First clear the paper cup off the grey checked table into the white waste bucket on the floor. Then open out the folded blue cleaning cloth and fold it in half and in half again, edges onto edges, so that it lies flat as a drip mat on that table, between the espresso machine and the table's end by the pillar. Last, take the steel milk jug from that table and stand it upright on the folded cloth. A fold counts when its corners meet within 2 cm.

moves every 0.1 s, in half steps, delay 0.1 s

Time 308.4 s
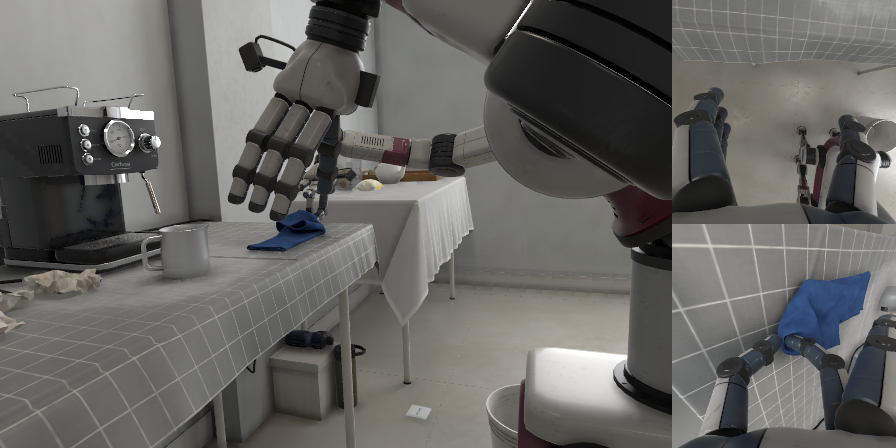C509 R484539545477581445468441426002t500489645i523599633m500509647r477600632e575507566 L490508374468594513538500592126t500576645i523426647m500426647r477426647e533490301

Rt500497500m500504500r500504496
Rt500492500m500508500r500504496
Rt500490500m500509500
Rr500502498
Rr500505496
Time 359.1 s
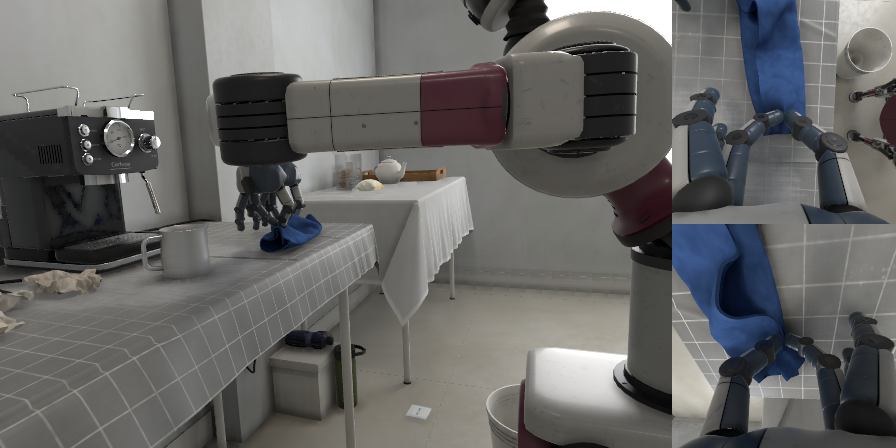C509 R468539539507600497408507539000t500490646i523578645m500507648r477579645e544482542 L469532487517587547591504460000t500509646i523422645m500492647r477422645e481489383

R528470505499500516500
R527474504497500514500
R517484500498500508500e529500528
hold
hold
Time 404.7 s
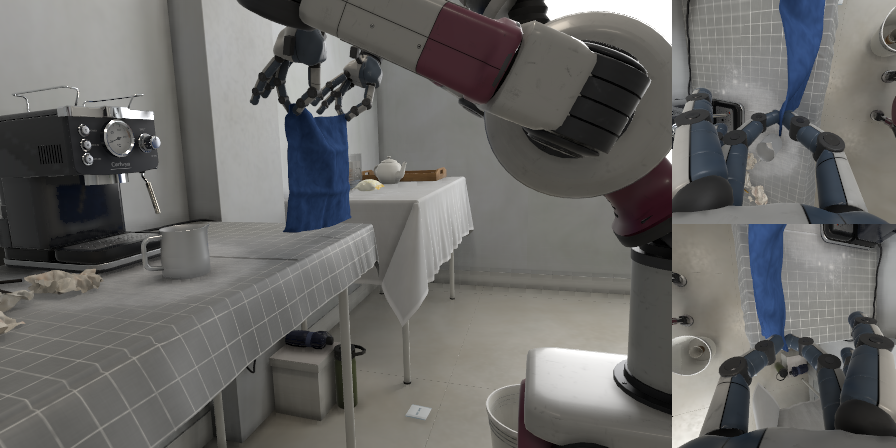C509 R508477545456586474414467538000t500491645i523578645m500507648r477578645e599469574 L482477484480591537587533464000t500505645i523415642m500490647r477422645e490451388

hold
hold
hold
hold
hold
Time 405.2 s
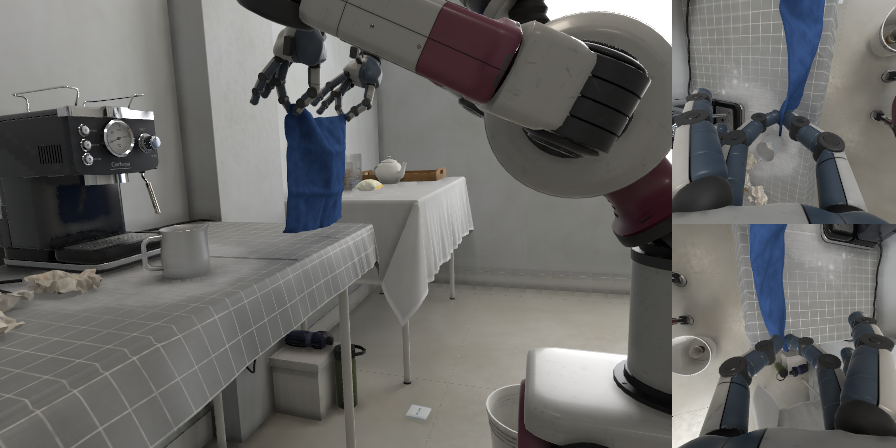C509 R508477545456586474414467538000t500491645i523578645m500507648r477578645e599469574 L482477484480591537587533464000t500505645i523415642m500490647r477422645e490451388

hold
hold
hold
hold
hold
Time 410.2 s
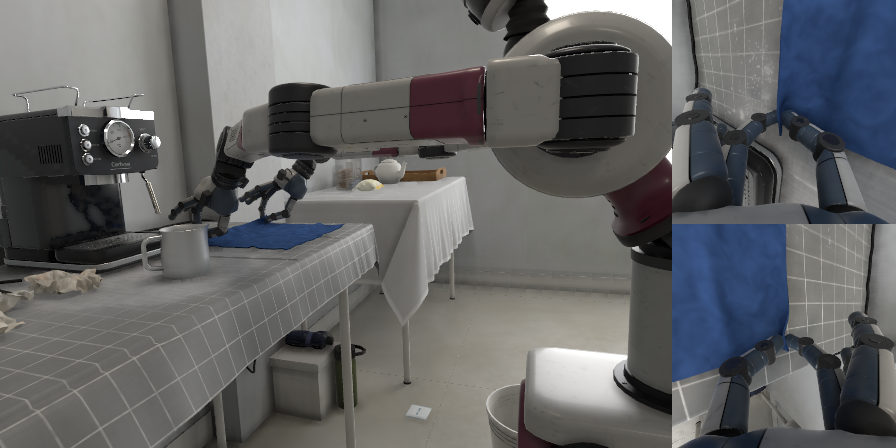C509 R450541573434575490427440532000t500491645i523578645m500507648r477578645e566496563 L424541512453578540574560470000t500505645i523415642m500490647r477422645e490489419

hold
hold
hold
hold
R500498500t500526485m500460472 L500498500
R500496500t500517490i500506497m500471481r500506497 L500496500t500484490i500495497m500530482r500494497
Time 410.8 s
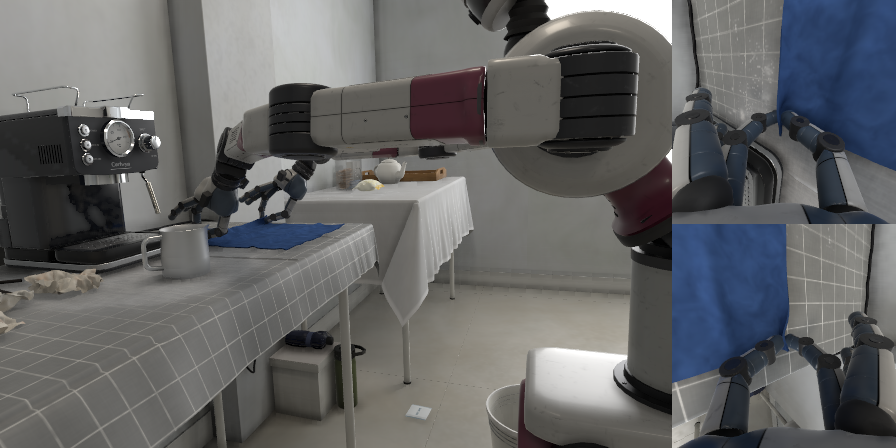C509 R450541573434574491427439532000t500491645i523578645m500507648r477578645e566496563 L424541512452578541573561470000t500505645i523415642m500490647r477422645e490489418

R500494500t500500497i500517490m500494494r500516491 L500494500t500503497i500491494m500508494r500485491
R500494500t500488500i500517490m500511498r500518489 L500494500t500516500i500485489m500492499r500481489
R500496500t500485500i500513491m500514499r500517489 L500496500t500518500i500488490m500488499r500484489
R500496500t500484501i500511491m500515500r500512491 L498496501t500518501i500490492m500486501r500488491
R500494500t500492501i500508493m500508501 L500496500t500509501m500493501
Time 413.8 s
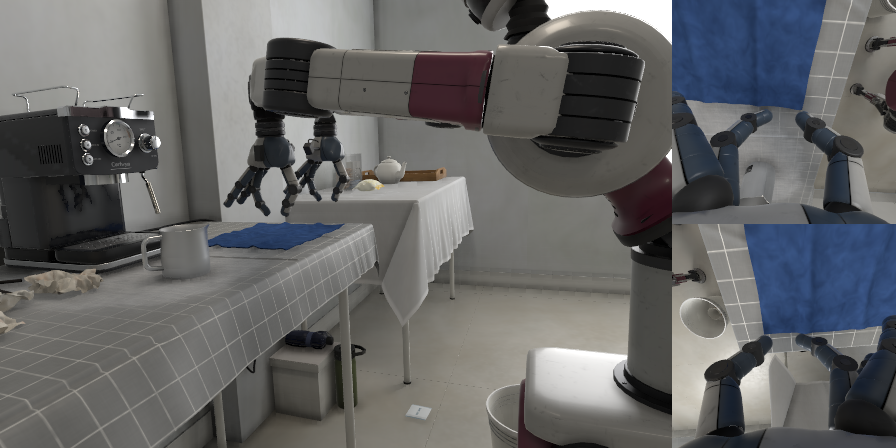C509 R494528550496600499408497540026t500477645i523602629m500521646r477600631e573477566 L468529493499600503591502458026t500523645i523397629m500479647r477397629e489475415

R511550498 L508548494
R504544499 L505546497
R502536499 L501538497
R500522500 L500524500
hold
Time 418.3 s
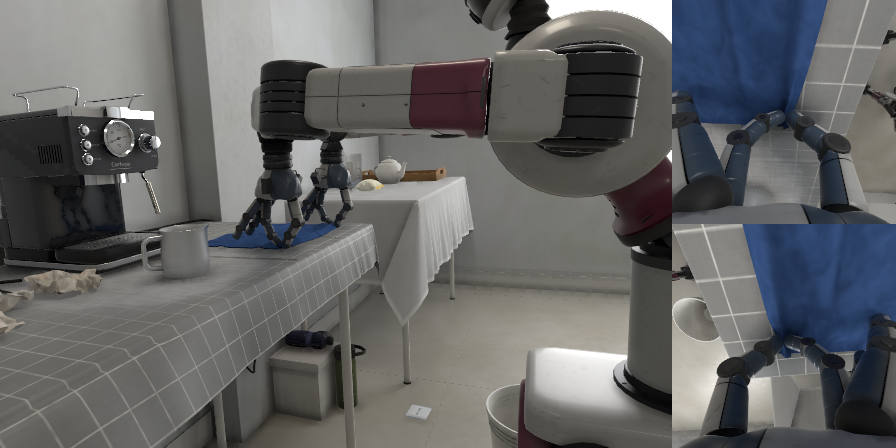C509 R496544550497600500408497540000t500490644i523594636m500508645r477591638e575483568 L470543492498600502590503457000t500511645i523402633m500494647r477402633e488482413

Ri500493504r500493504 Li500507505r500507505
Ri500493504r500493504 Lr500507505
R497492502i500493504r500494503 L497494499r500504503
R493474505501500502500i500493504e497496499 L494474502i500504502r500504502
R487456506i500494503r500497501 L486454505504498502500i500504502r500501501
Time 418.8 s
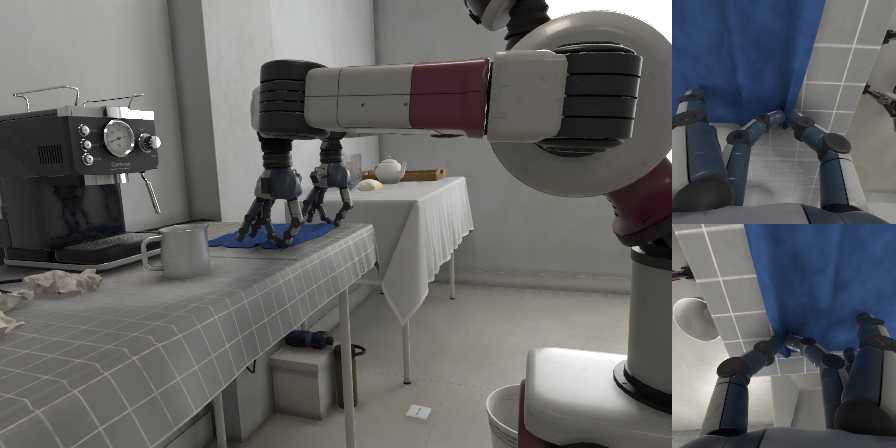C509 R496543550497600500408497540000t500490644i523583642m500508645r477581644e575483568 L470543492498600501590503457000t500511645i523410639m500494647r477411640e488482413

R480446509499500506500 L480446509508498504500i500504502
R466446514498500508500 L469448514513498505500i500505503r500502501
R456452521500500510500 L456452521517500508500i500505503r500501500
R445460526499500513500 L444460524521502510500
R439470527497500514500e468498481 L439470527522502511500i500502501r500502501
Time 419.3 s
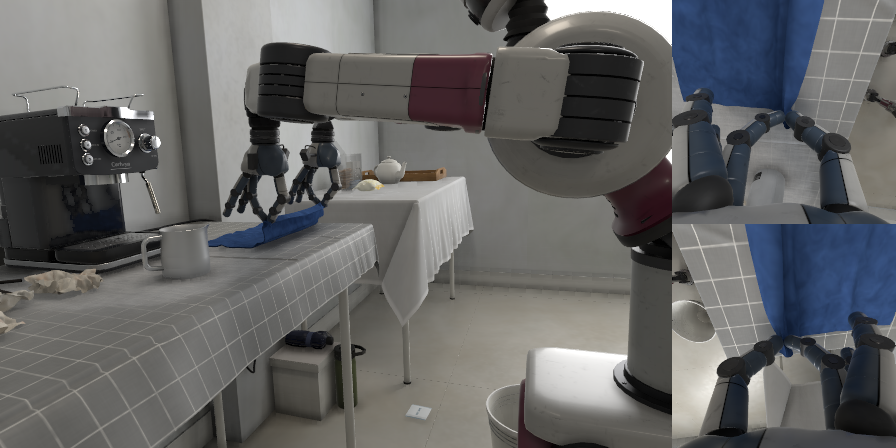C509 R488529554491600500409491540000t500490644i523578645m500508645r477578645e572478566 L461529496493599512590512458000t500511645i523418644m500494647r477414642e488477413

R434486531497500514500e464506479 L434486528522502511500r500505502
R431504530500498514500e463512477 L433504529522502511500
R435520530500498514500 L434520528522504511500i500501500r500504502
R439528527499500513500 L439530527520504511500r500504502
R448534523499500513500 L448534523517502510500i500501500
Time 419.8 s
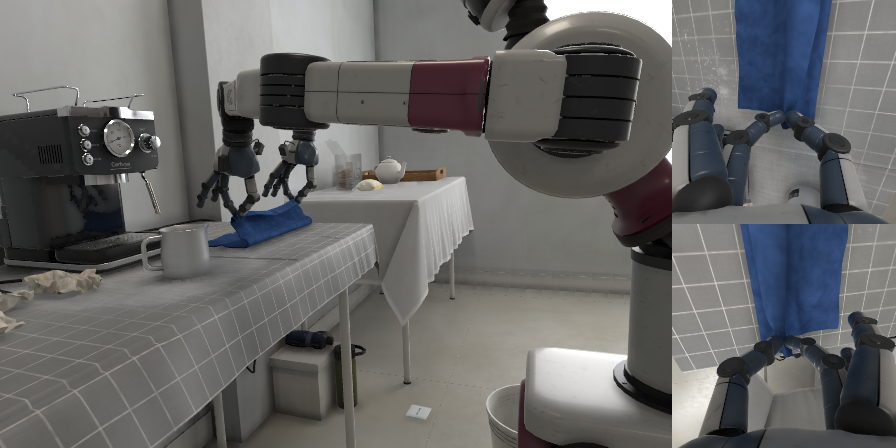C509 R470528561479598497410482540000t500490644i523578645m500508645r477578645e563479560 L444528503484594531587528460000t500511645i523420644m500494647r477419644e488479414

R458538519500500510500 L458538519515502507500i500502501
R465538517500500507500 L467538515512502507500i500502501
R470536513502498506500 L471536515509502506500
R478528510502498506500 L480528509
R489516505 L491514504504500502500
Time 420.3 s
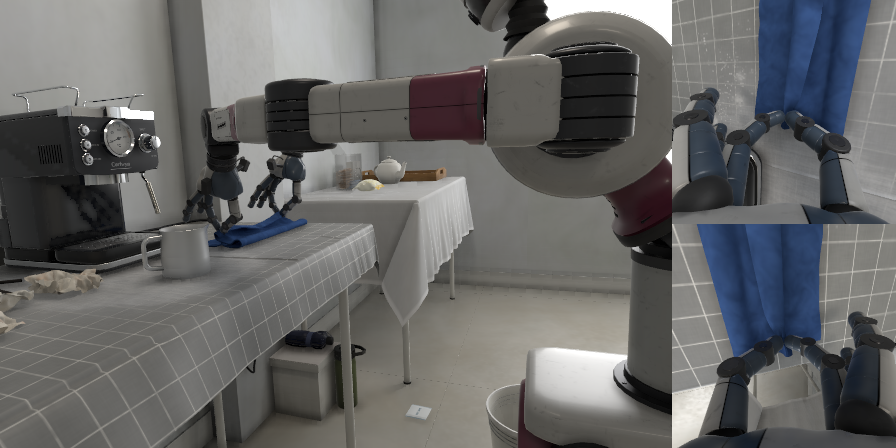C509 R461536565473596496411476539000t500491644i523578645m500508645r477578645e555484554 L434537508480589541585536461000t500511645i523422645m500494647r477422645e489487417

L498504501
hold
hold
hold
hold
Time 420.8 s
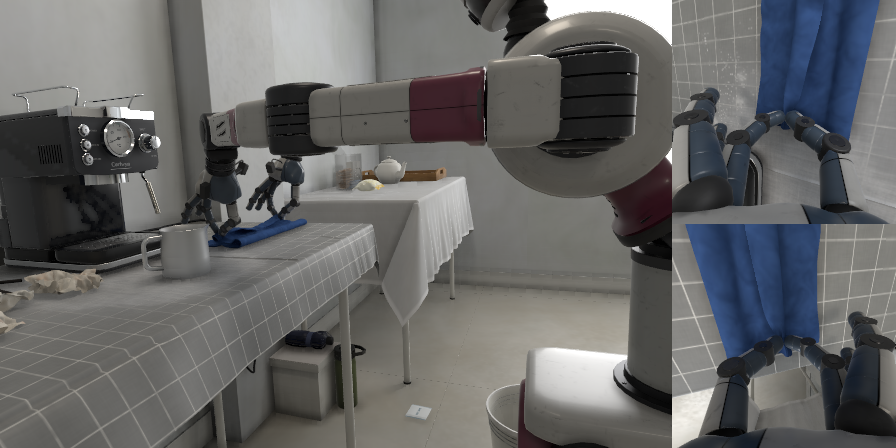C509 R459538566471596497411475539000t500491644i523578645m500508645r477578645e554485554 L433538508480588542585538462000t500511645i523422645m500494647r477422645e489488418

hold
hold
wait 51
R491504504501500502500 L489504505501500502500
R482510510502500506500 L481508511502500506500
R478514510502500506500 L479512512503502508500
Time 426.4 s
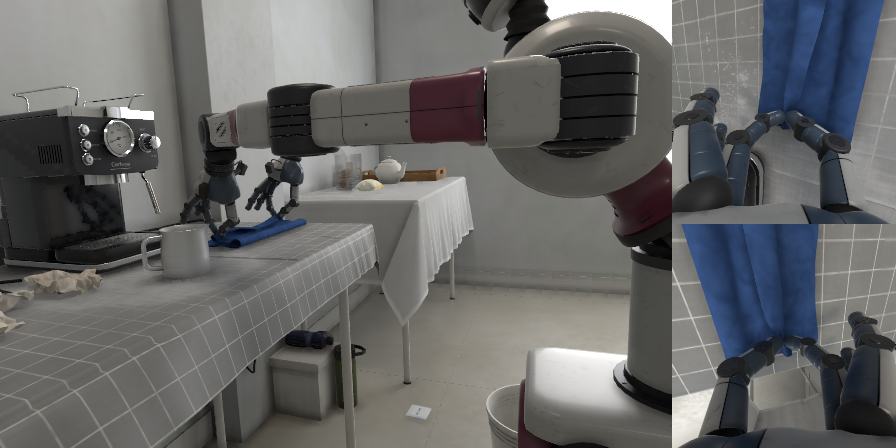C509 R458539567470595497412474539000t500491644i523578645m500508645r477578645e554485553 L432539509479588543584539462000t500511645i523422645m500494647r477422645e490488419

R481510511502502506500 L480508509503500508500
R487504506 L486504505
R495502503501500502500
hold
hold
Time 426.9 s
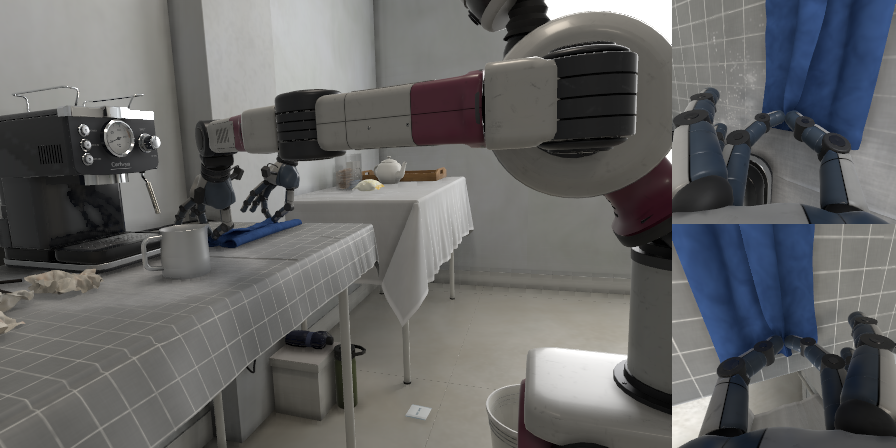C509 R455541568467594498413470539000t500491644i523578645m500508645r477578645e551487550 L428540511475586544583542463000t500511645i523422645m500494647r477422645e492490423

hold
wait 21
R511474495 L512474497496498501500
R522448490e527478525 L525450490491498501500
R533432487499500498500e531472527 L534432486488496501500
R536434485499500496500e527470522 L538434484489496498500
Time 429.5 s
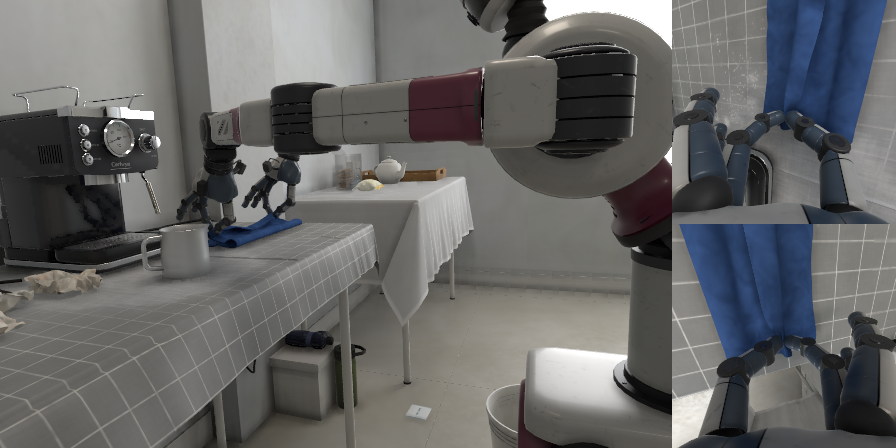C509 R457535567467594498413470539000t500491644i523578645m500508645r477578645e554484553 L431535510474588541583542462000t500511645i523422645m500494647r477422645e491486420

R536440485498500494500 L539440486492498496500
R531442486497500495500 L533444485494500495500
R502474499500500500500 L505474497498500501500
R465516517502500506500 L467514513504500509500
R449548521504498509500 L450550522506500513500
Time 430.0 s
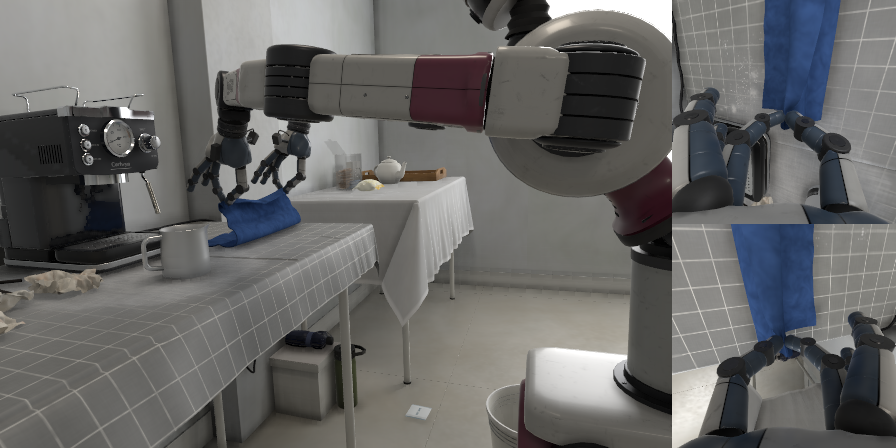C509 R464521565469595498412472539000t500491644i523578645m500508645r477578645e560477557 L438521507474590535584539462000t500511645i523422645m500494647r477422645e490477416

R453556520504500509500 L453556520506500515500
R466552514504500509500 L467550515505500514500
R475550510503500508500 L474548511505500511500
R480548509503500505500t500523487 L480550509
R485542506502500503500e489530491 L486542507503500505500
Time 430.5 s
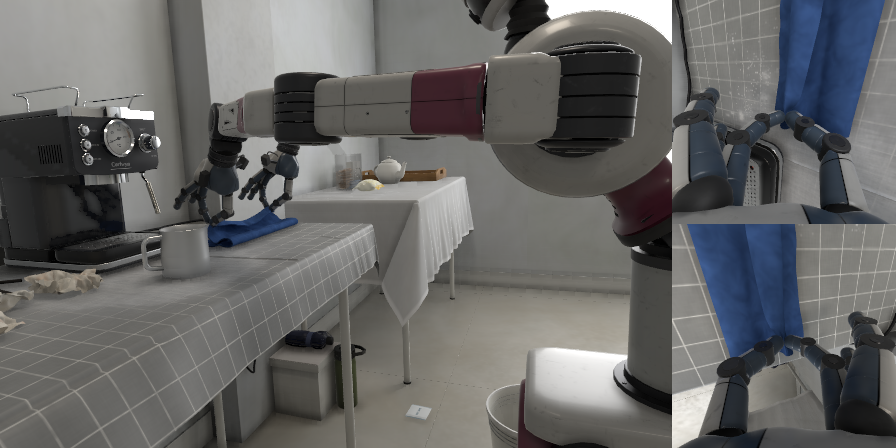C509 R453534569462593500414465538000t500491644i523578645m500508645r477578645e553484552 L428534511465585539579549464000t500511645i523422645m500494647r477422645e492485422

R492526503 L493524505
hold
hold
hold
hold
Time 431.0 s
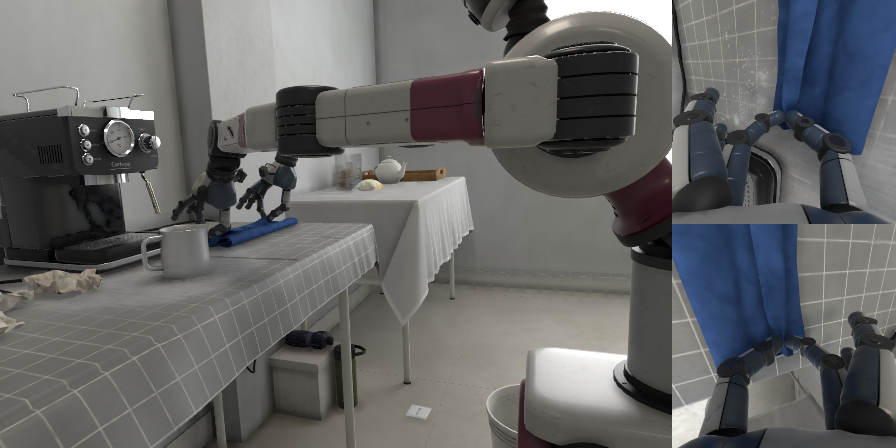C509 R451540570461592501415464538000t500491644i523578645m500508645r477578645e551488550 L426540512463584540578551464000t500511645i523422645m500494647r477422645e492489423

hold
L500500500
hold
hold
hold
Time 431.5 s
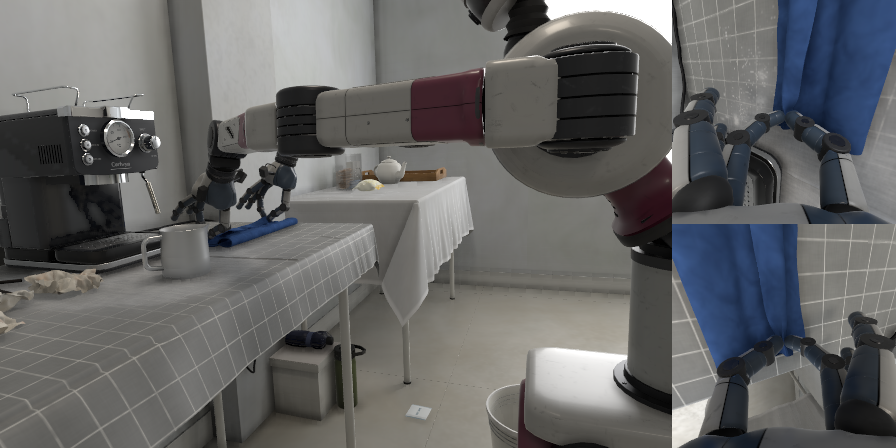C509 R451540570461592501415464538000t500491644i523578645m500508645r477578645e551488551 L426540512463584540578551464000t500511645i523422645m500494647r477422645e492489423

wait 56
Rt500522488i500501499m500467479r500501500 L500498500t500476486m500536475
R500498500t500511493i500509496m500480488r500509496 L500496500t500487492i500492496m500522486r500492496
R500496500t500494499i500516491m500502498r500517491 L500494500t500505498i500485491m500498497r500483490
R500494500t500484501i500516491m500515501r500517490 L500494500t500514500i500477485m500483500r500483489
Rt500483502i500513491m500518502r500512492 L500494500t500516501m500481501r500487491
R498496501i500510492r500506495 L500494500i500489491r500489492
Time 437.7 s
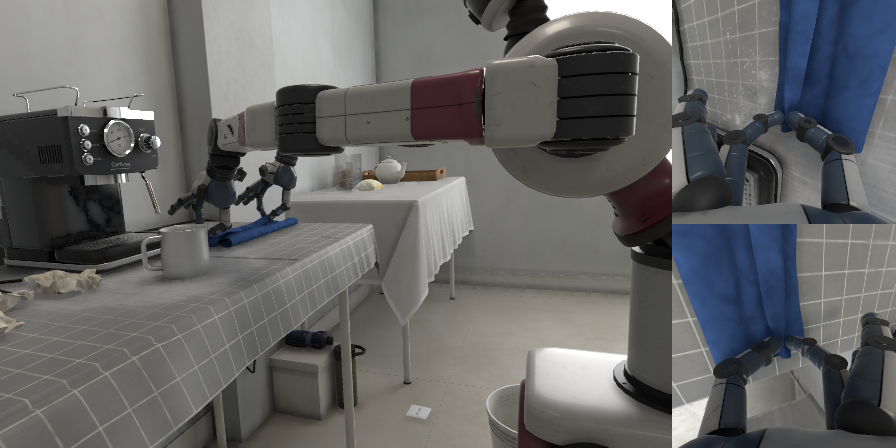C509 R451539570461592501415464538006t500486643i523591638m500511644r477592638e551488551 L426539512463584540578551464005t500514644i523408638m500491645r477409638e492488423

R498494501t500494501m500506501r500505496 L500494500t500506500m500493500r500493495
R500492500t500498500i500507494 L500494500t500502500r500495496
R499490503i500507494 L500490500i500496496
R499484506i500504496r500504496 L499484498i500496496
R500474507i500502498r500503497 L501474497i500496496
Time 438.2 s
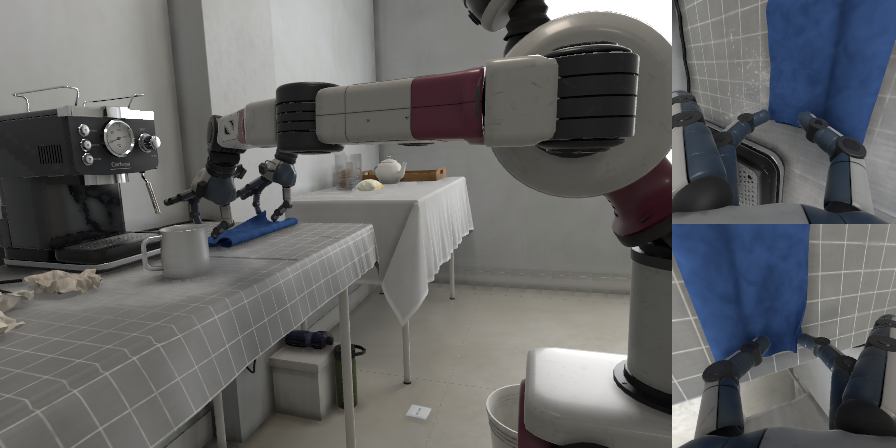C509 R451538570461592501415464538032t500474645i523601631m500524647r477599632e551487550 L426537512463584540578551464032t500526645i523401633m500476646r477398629e492487423

R503462508r500503497 L502462496
R502450506r500503498 L505452497
R502444503 L509448496
R501452502r500503497 L511454495i500496496
R501466502 L511468495
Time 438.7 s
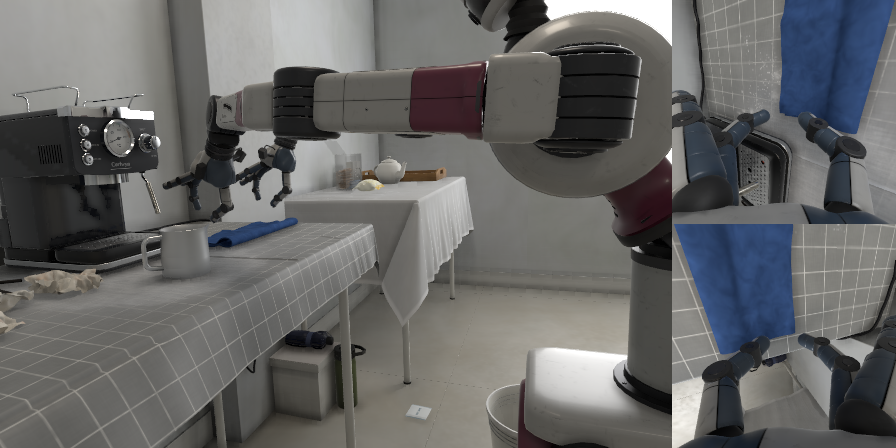C509 R451527572461592501415464538032t500474645i523603629m500524647r477601631e550481549 L427527511463584540578552464032t500526645i523401633m500476646r477397629e491482421

R500484500 L508484497
hold
Li500496496
hold
L503498498
R498498494506492498500 L525490487499500496500
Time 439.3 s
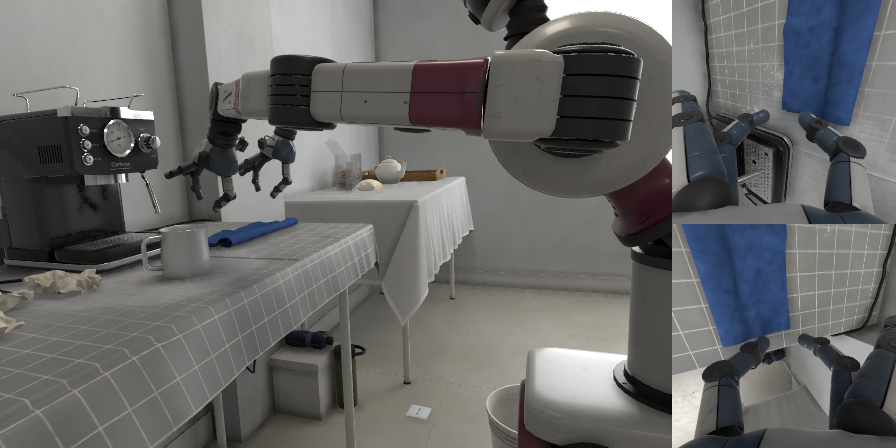C509 R452522572461592501415464538032t500474645i523603629m500524647r477603629e550479548 L428522510463584540578551464032t500526645i523402633m500476646r477397629e490479419

R497496485512482497500 L552480474499500491500i500496496
R496494476517474496500 L573472462498498489500e477478431
R497494475518470495500 L586470456499498488500
R497496475518468495500 L588470447498498487500
R497494475518468495500e498500497 L580472436498498487500i500496496
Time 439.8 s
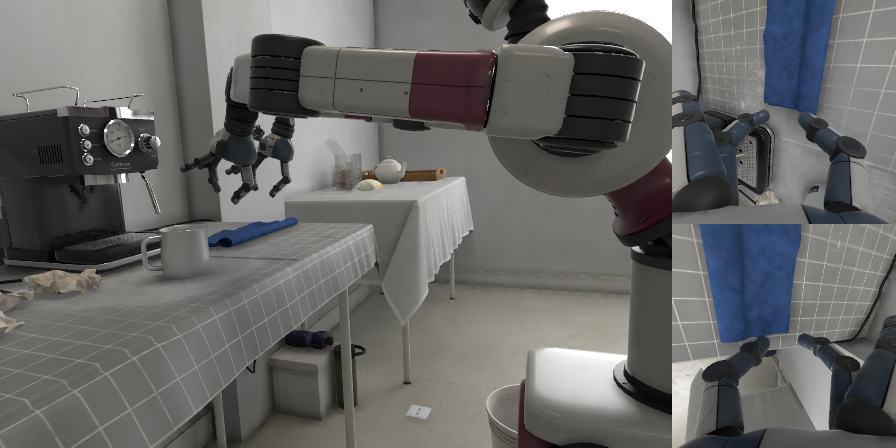C509 R451521568463593505409463519032t500474645i523603629m500524647r477603629e549477547 L443517503468586540581547465032t500526645i523402633m500476646r477397629e486474405

R496494476518468495500e498500497 L569476424498496487500
R494494473518468495500e498496494 L555480411498494489500
R495496472518468495500 L540486402497492492500
R496494469518468495500 L529488398497490495500i500496496
R493498466517466496500 L525490395497490495500
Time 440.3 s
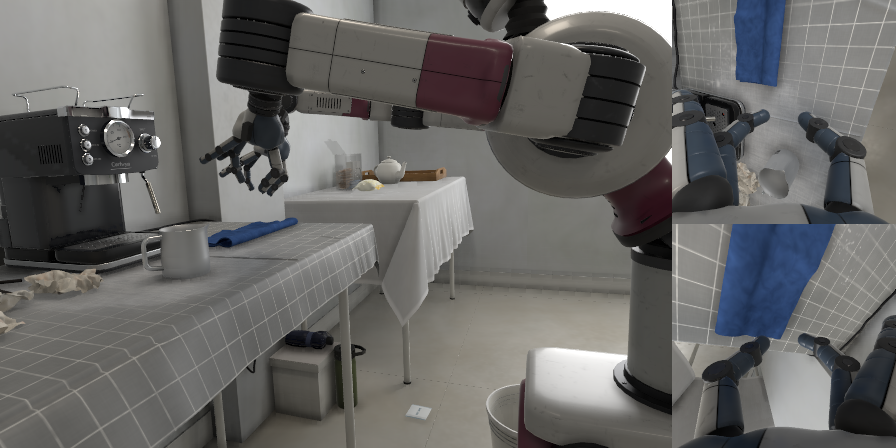C509 R450520561465593510407467485032t500474645i523603629m500524647r477603629e548476546 L459511483472588538586540469032t500526645i523403634m500476646r477398629e483469382

R490502461515466497500 L522494395497490495500
R488502457512466497500 L522494395497490495500
R488500455512466497500 L522490395495490496500i500496497
R487500456512464497500 L522490395495490496500
R488502457512464497500 L522492395495490496500
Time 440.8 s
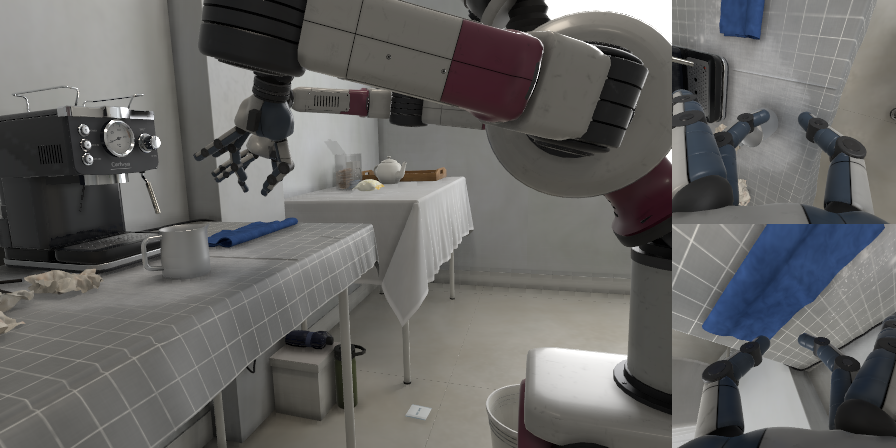C509 R447520551465593512415474453032t500474645i523603629m500524647r477603629e547475543 L465509455471590533590538477032t500526645i523403634m500476646r477398629e486468357

R487502456512466497500e488506486 L522492395498490497500i500496496e538514411
R487502456511466498500 L522492395498490497500e539518412
R488504457511466498500 L522492395498490497500i500496497
R489502456512464497500 L522490395495490496500i500498498
R489502456512464497500 L521492393495490496500i500496497
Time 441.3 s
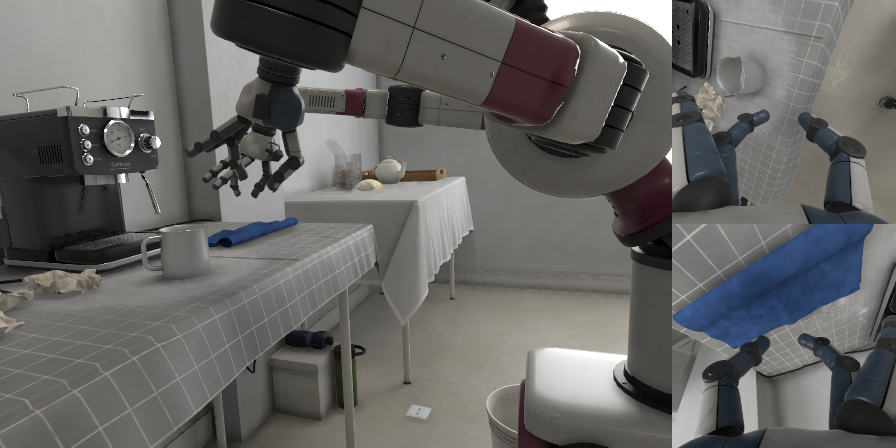C509 R444521539464593511435483426032t500474645i523603629m500524647r477603629e544475540 L471507428470591530592536484032t500526645i523401632m500476646r477398629e496471333

R486504454512466497500 L522492395497490495500
R481510448511468498500 L522492395498490497500i500499499
R475514439511468498500 L521492393496490498500
R469526434508476497500e468518447 L522492395496490498500i500499499
R464534433506484498500e465524434 L520492399498492497500
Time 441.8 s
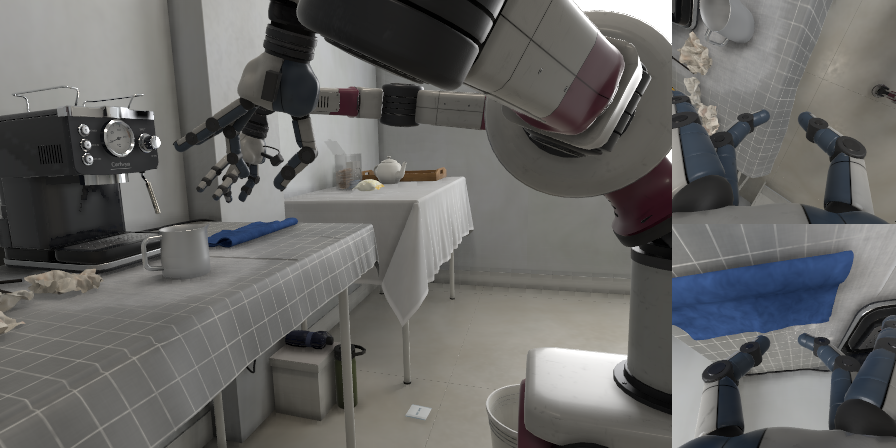C509 R440522526464593509460494408032t500474645i523603629m500524647r477603629e539475532 L477504400469592525594534492032t500526645i523399631m500476646r477398629e514477313

R465532439504490499500e469522434 L519494414498492497500
R472524452503494501500 L514494435498494497500
R484516472 L508496466
L501500487
L502500499
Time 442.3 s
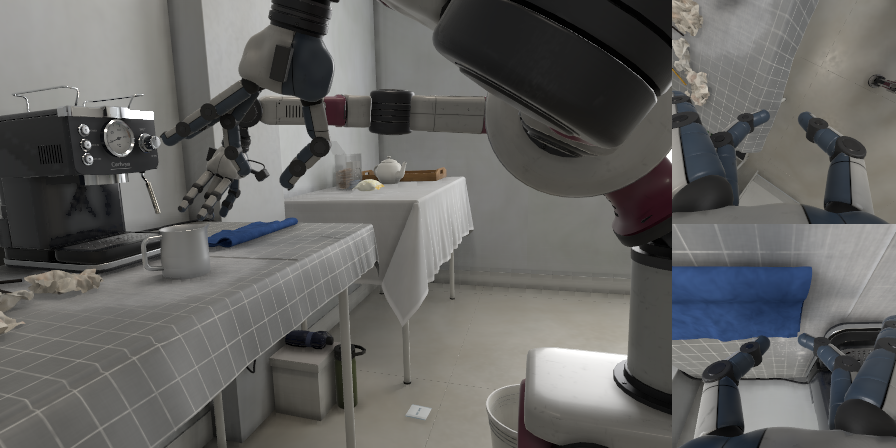C509 R432529512464593509469497405032t500474645i523603629m500524647r477603629e532480517 L481503381469593522595532497032t500526645i523399631m500476646r477398629e528485303

hold
R500504500 L500500500
R498526501499500498500
R498550501499500496500
R497558499498500494500
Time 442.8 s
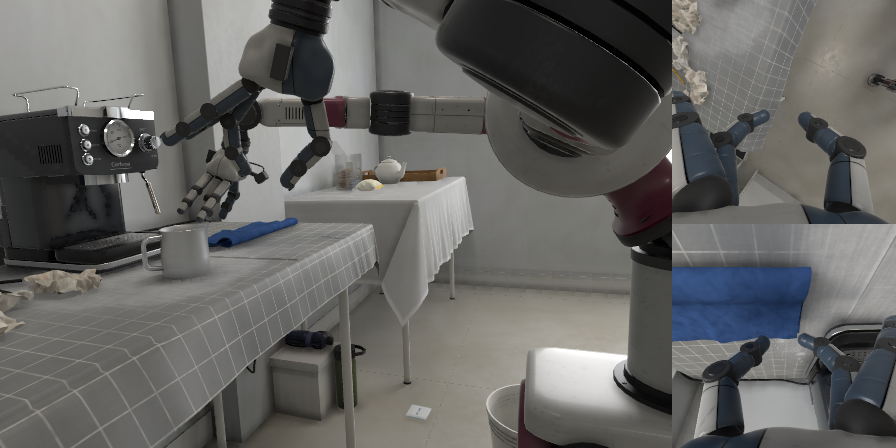C509 R432531512464593509469497405032t500474645i523603629m500524647r477603629e532481517 L481503380470593522595532497032t500526645i523399631m500476646r477398629e528485303

R498550501
R500530500
hold
hold
hold
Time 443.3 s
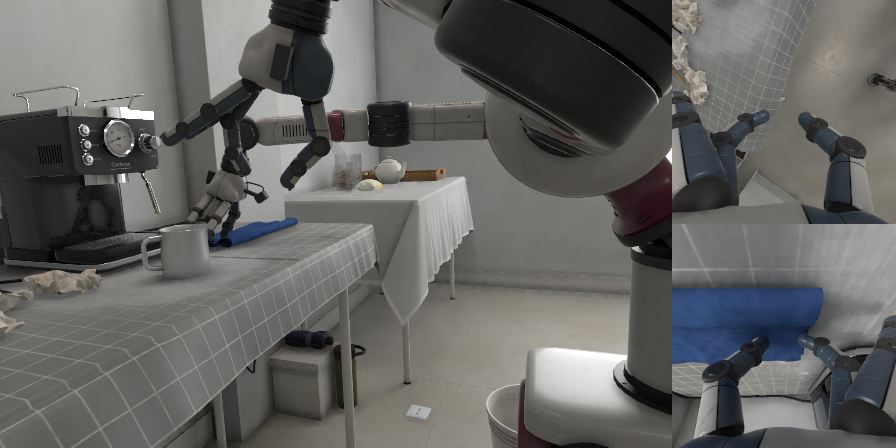C509 R432542512467594508469497405032t500474645i523603629m500524647r477603629e530486514 L481503380470593522595532497032t500526645i523399631m500476646r477398629e528485303

R500502500
R500506500
R500508500
R500508500
R500508500
R500500500
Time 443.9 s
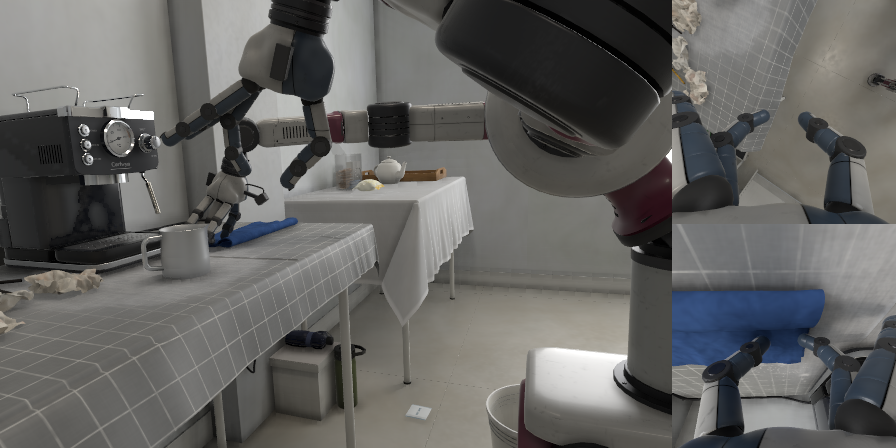C509 R432543512467594508469497405032t500474645i523603629m500524647r477603629e530487514 L481503380470593522595532497032t500526645i523399631m500476646r477398629e528485303

hold
hold
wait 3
Rm500499500
R499504498t500505500m500495500
hold
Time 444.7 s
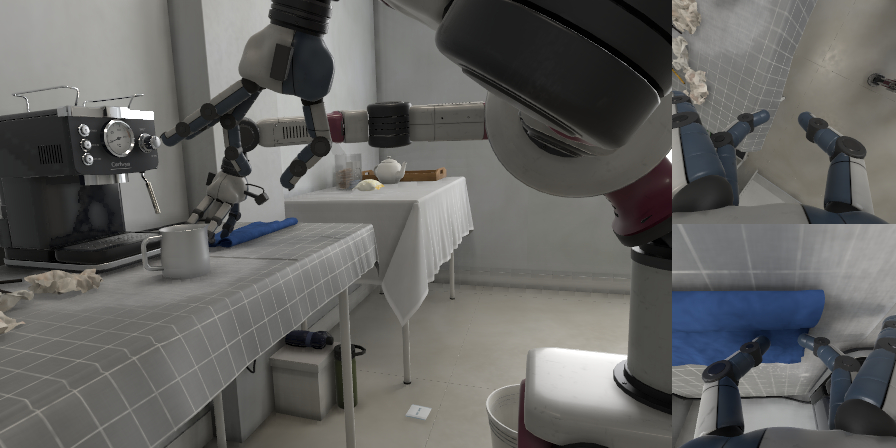C509 R432543512467594508469497405032t500475645i523603629m500524647r477603629e530487514 L481503380470593522595532497032t500526645i523399631m500476646r477398629e528485303

Rm500495500
R500504500t500505500m500495500
Rt500505500m500495500
Rm500494500
Rt500505500m500494500
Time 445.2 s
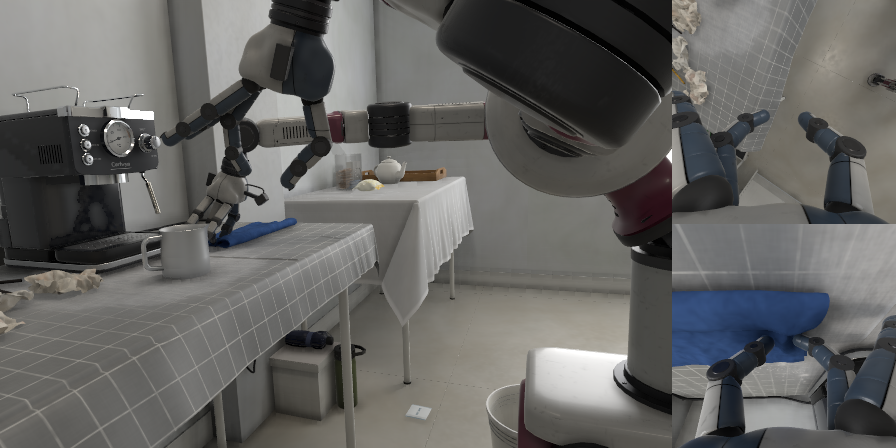C509 R432543512467594508469497405021t500479645i523603629m500518647r477603629e530487513 L481503380470593522595532497032t500526645i523399631m500476646r477398629e528485303

Rt500505500m500494500
Rm500494500
Rt500505500m500494499
Rt500505500m500494499
Rt500505500m500494499
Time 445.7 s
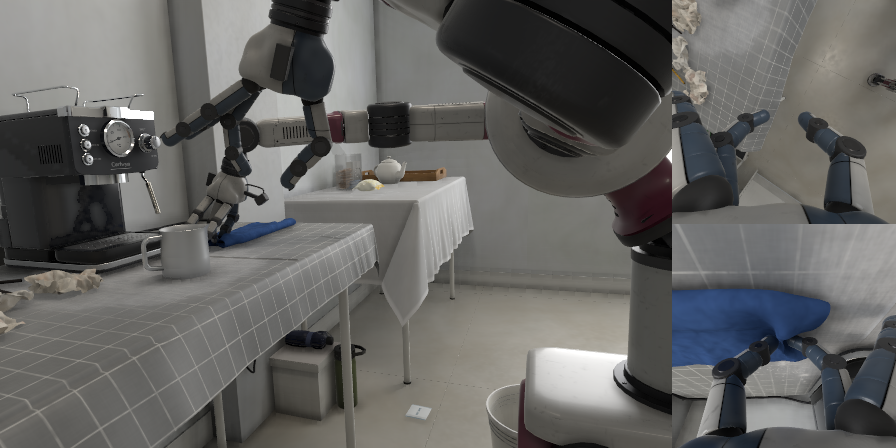C509 R432543512467594508469497405007t500485645i523603629m500510647r477603629e530487514 L481503380470593522595532497032t500526645i523399631m500476646r477398629e528485303

Rt500505500m500494500
Rt500501500
Rt500503499m500495498
Rt500514494i500497503m500480490r500497503
Rt500523488i500494505m500468479r500494505
Rt500528484m500461472
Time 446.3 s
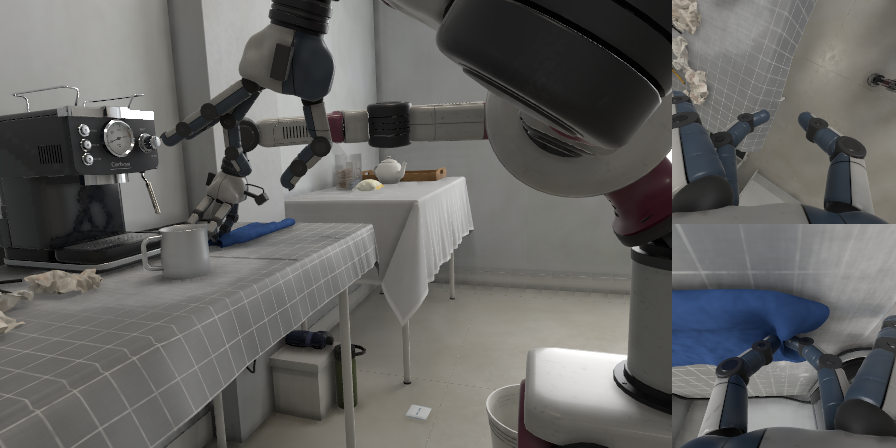C509 R432543512467594508469497405002t500488645i523602630m500507647r477602630e530487514 L481503380470593522595532497032t500526645i523399631m500476646r477398629e528485303

Rt500527485i500494505r500494505
R499492503496500501500i500494505m500462473r500494505
R502478506491500501500i500493505r500493505
R505464511489502502500i500493505r500493505
R506460513491502501500r500495504
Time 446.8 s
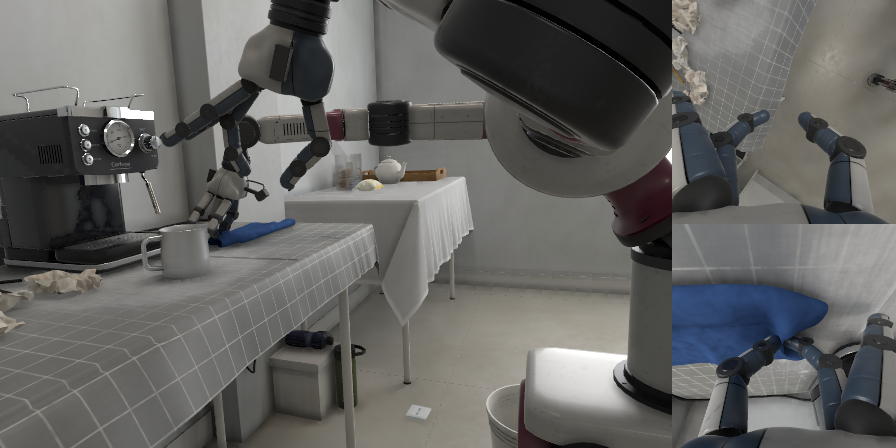C509 R432540513466594505469493405001t500489645i523592638m500507647r477592638e531486515 L481503381470593522595532497032t500526645i523399631m500476646r477398629e528485303

R507462517494502502500i500495503r500494504
R508470519497502499500i500497502r500497502
R506480515r500500499
Ri500498501
Ri500499500r500504497
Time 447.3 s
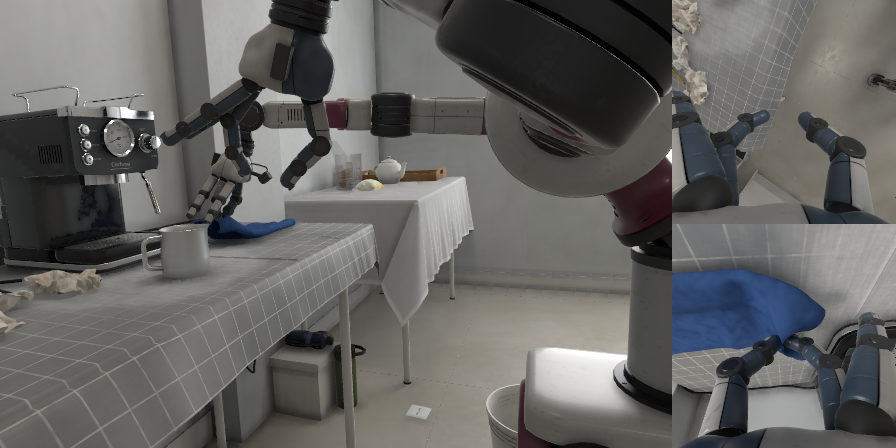C509 R434532517466594502467490406001t500489645i523587641m500507647r477585643e533481520 L481503380470593522595532497032t500526645i523399631m500476646r477398629e528485303

Ri500499500
R500500500i500498501
Ri500496502
hold
hold
Ri500497501
hold
Ri500497501
Ri500498501
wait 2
R508478519498500501500
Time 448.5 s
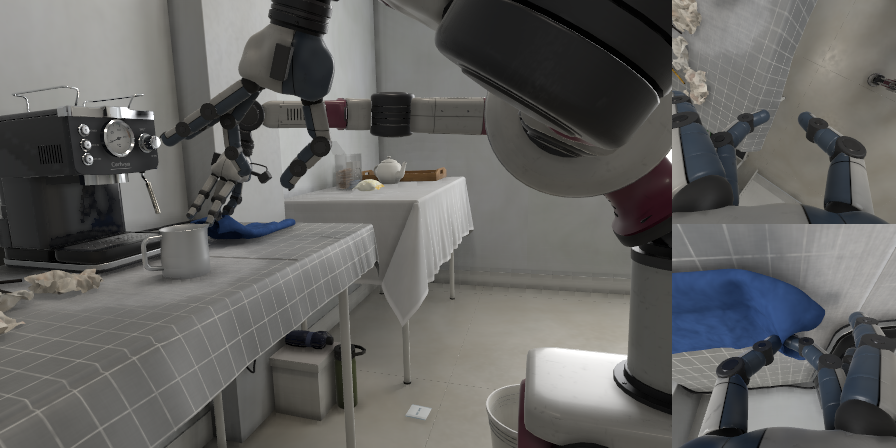C509 R433532517466594502467490406001t500489645i523578645m500507647r477584643e533481520 L481503380470593522595532497032t500526645i523399631m500476646r477398629e528485303

R516458538497500502500
R524446556495500503500
R527450561491498504500e533484562
R530458569485496506500e538496569
R530470576481496508500
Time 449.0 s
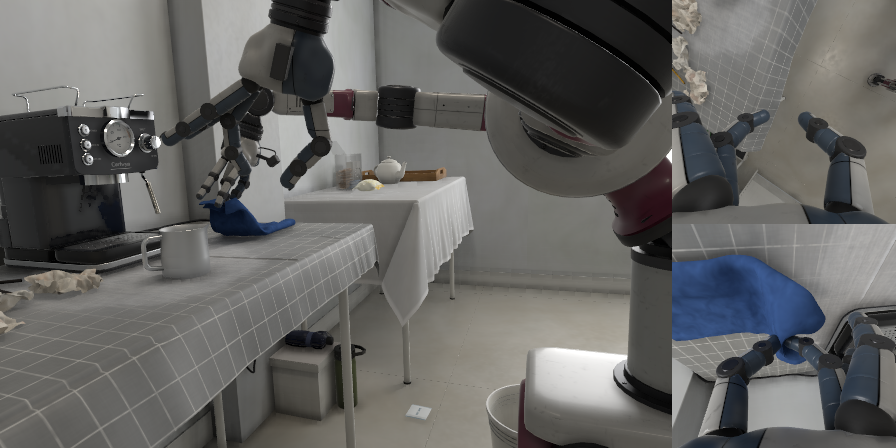C509 R437523525464593500468487406001t500489645i523578645m500507647r477584643e538476531 L481503380470593522595532497032t500526645i523399631m500476646r477398629e528485303

R533488579478494507500
R533508577476492507500
R529526575476492504500
R528536568475492503500
R522546557478494500500
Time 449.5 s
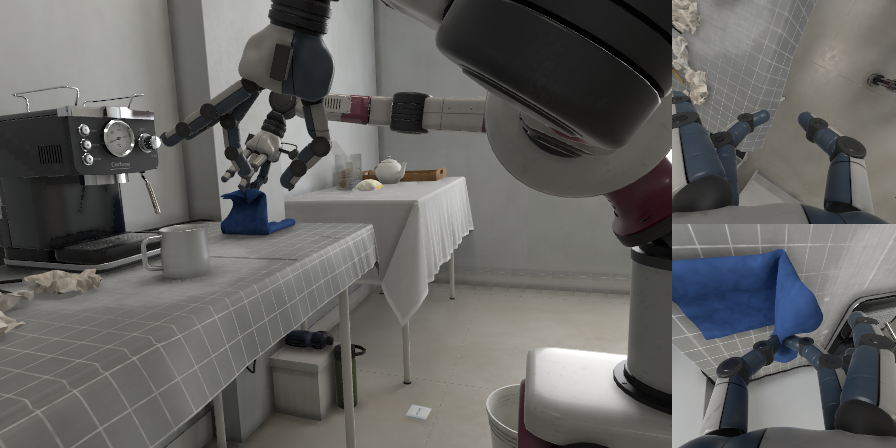C509 R446520546458588478475466409000t500489645i523578645m500507647r477584643e548480546 L481503381470593522595532497032t500526645i523399631m500476646r477398629e528485303

R521554551483496500500
R514552539487496502500
R514548531489498502500
R510544525494498502500
R508540519496498501500
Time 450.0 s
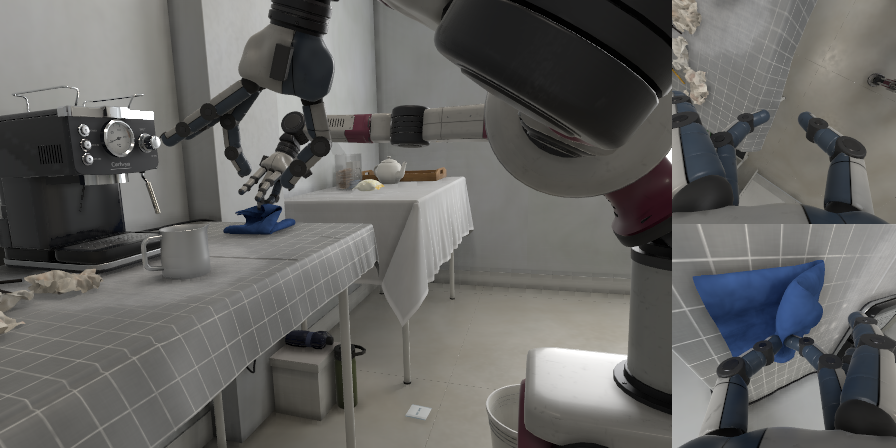C509 R451532558459584464479453414000t500490645i523578645m500508647r477584643e547488546 L481503381470593522595532497032t500526645i523399631m500476646r477398629e528485303

R503524508
hold
hold
R500500500
hold
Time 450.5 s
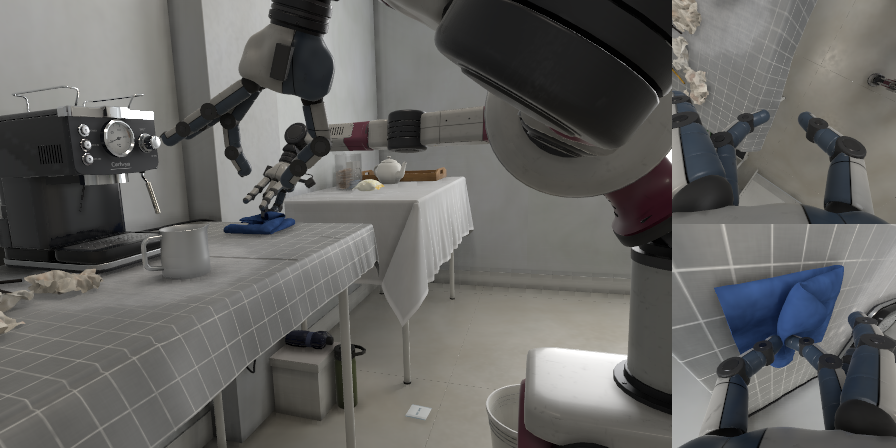C509 R452538561458582461480450416000t500490645i523578645m500508647r477584643e544490542 L481503380470593522595532497032t500526645i523399631m500476646r477398629e528485303

hold
R501498502t500525486m500462473r500505497
R501498504t500515491i500506497m500474483e492498488
R502498506498500501500t500494499i500515491m500501496r500510493e491498487
R503498505t500480500i500518490m500520499r500513491e494498492
R505496507t500477501i500517489m500524500e498496497
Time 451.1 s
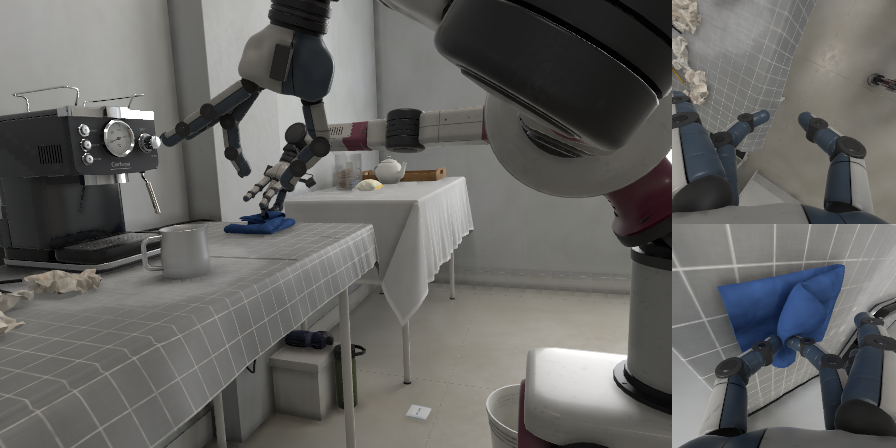C509 R452538562458582461481450416003t500488644i523586641m500509646r477589640e543490541 L481503380470593522595532497032t500526645i523399631m500476646r477398629e528485303

R505496507t500480501i500513490m500523501r500509493e497496495
R503498505t500490500m500510500e495496493
Rt500497500e495496493
R501498502r500504497
hold
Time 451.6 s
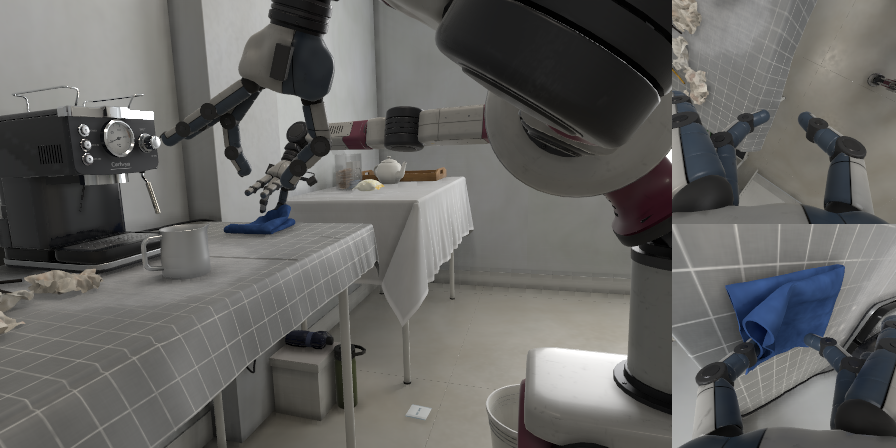C509 R453537563458582460481449416046t500467645i523602629m500531646r477597634e543489540 L481503380470593522595532497032t500526645i523399631m500476646r477398629e528485303

Rr500504496
Rr500503497
hold
Rr500502498
hold
R499496503502500499500
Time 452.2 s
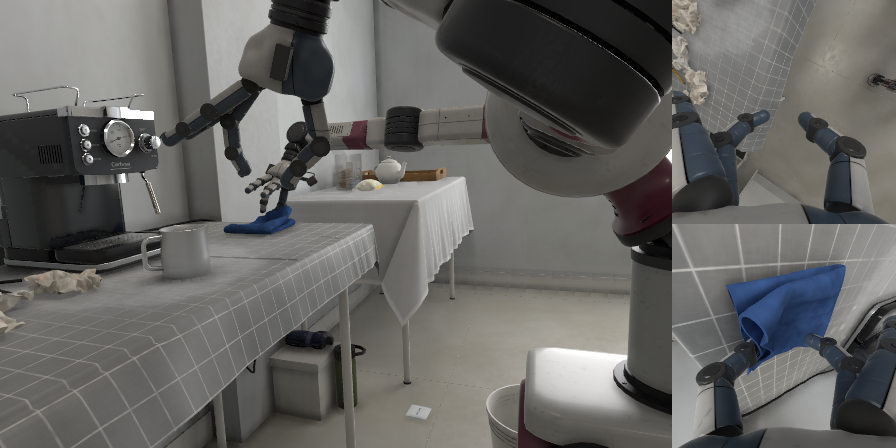C509 R453537563458582461481450416045t500468645i523603629m500531646r477602630e543489540 L481503381470593522595532497032t500526645i523399631m500476646r477398629e528485303

R505480514506502498500e509490513
R510462525511504495500e510478515
R512450528515506494500e520472530
R509448520517506493500e530472537
R507452503522506493500e538474544
